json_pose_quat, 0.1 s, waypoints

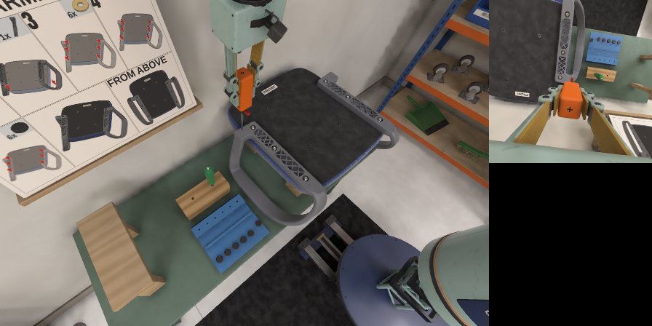R 260 -776 415, 2 -9 -100, 100 0 2, 41. Base. Camera 544 -409 841, -31 -39 -87, -78 63 -1
{"arm": {"position": [0.260, -0.776, 0.415], "rotation": [0.037, 0.708, 0.705, -0.024], "gripper": 0.041}, "base": [0.000, 0.000, 0.000]}

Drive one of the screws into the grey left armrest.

{"arm": {"position": [0.213, -0.780, 0.395], "rotation": [0.032, 0.712, 0.701, -0.029], "gripper": 0.021}}
